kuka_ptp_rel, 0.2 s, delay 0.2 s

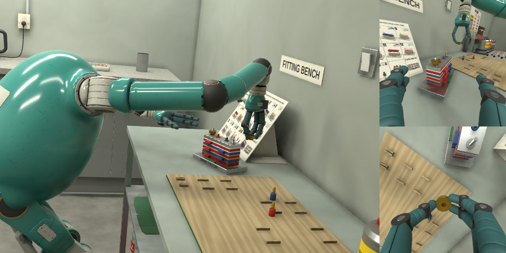R joints 108 71 -59 73 92 -104 10, 602 -341 181, 0 0 -100, 96 29 0, 21, tips 0 -20 145, 12 19 146, -12 19 146. L joints 73 65 -59 111 15 4 144, 556 10 129, 42 -90 -9, -91 -42 0, 126, tips 0 75 145, 12 -74 147, -12 -74 147. Torso joints 368. Base. Camera -487 -1551 583, 55 80 -24, 84 -54 11

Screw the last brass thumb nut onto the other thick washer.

R: PTP_REL {A1 1.82, A2 -4.34, A3 -0.14, A4 -2.11, A5 -0.94, A6 -0.89, A7 -2.42}
R: GRIP(6.4)
